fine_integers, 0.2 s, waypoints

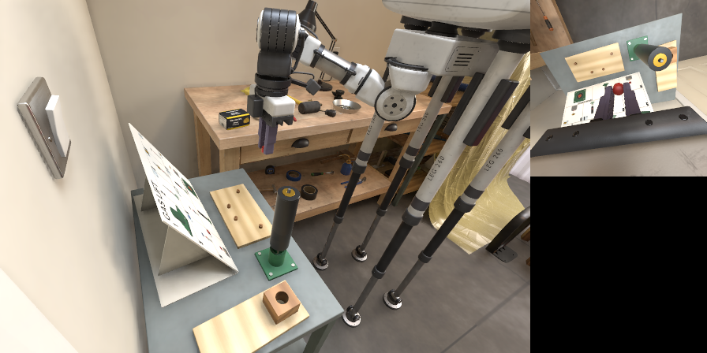R 682 117 320, 0 -1 -100, -14 99 -1, 18. Camera 860 576 593, -30 -75 -59, -95 31 9
68223,11718,32003,2234,-31330,111,1779

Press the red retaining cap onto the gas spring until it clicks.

66720,16444,32303,2242,-31335,59,1
